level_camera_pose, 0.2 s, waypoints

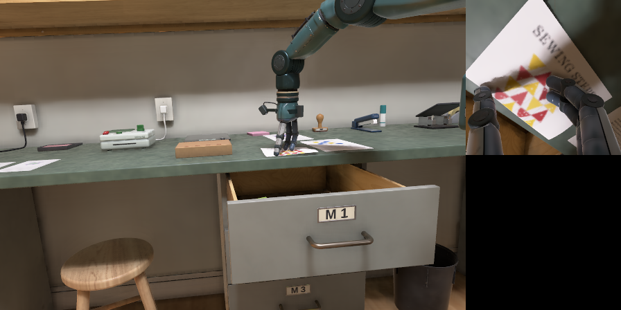R 147 135 813, -1 100 6, 58 -4 82, 61, tips 0 -66 122, 10 10 123, -10 9 123. Camera 336, -1 18 98, 100 5 0
R537534453499600506558496582061t500500500i500500500m500500500

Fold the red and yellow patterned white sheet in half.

R537534454490599499556507582060t500501500m500501501
